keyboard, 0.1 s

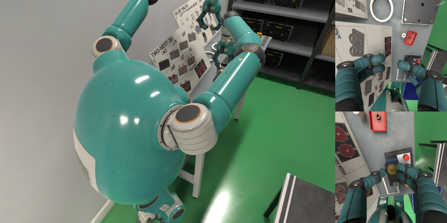R 242 625 924, -2 100 1, 77 2 -64, 21, tips 0 -19 145, 12 19 147, -12 19 147. L 192 508 1098, -1 100 -1, 85 0 -52, 23, tips 0 21 129, 12 -19 130, -12 -19 130. Base. Camera 1619, -3 70 71, 100 4 0

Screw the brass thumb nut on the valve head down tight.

R> s1 q12 z8 index 0 2 0 middle 0 2 0 L> x1
